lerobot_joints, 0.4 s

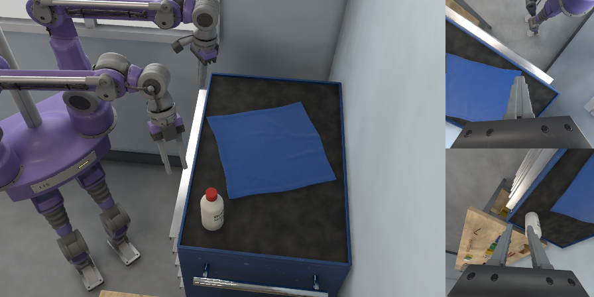R joints -47 24 82 -26 75 66, 470 202 167, 39 -11 -91, 26 97 0, 32. L joints 46 -4 85 8 91 38, 267 431 173, -1 -11 -99, -99 10 0, 0. Torso joints 313. Camera 1086 -127 1134, -48 38 -79, 62 78 0
{"right_j1.pos": -46.9, "right_j2.pos": 23.6, "right_j3.pos": 82.4, "right_j4.pos": -26.1, "right_j5.pos": 75.3, "right_j6.pos": 65.7, "right_grip.pos": 39, "left_j1.pos": 46.3, "left_j2.pos": -4.4, "left_j3.pos": 84.9, "left_j4.pos": 8.1, "left_j5.pos": 91.2, "left_j6.pos": 37.5, "left_grip.pos": 0, "t1.pos": 313.3}

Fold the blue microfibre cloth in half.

{"right_j1.pos": -49.4, "right_j2.pos": 29.3, "right_j3.pos": 85.6, "right_j4.pos": -31.7, "right_j5.pos": 75.9, "right_j6.pos": 71.9, "right_grip.pos": 39, "left_j1.pos": 48.4, "left_j2.pos": -3.1, "left_j3.pos": 89.8, "left_j4.pos": 10.6, "left_j5.pos": 90.9, "left_j6.pos": 52.4, "left_grip.pos": 0, "t1.pos": 313.3}
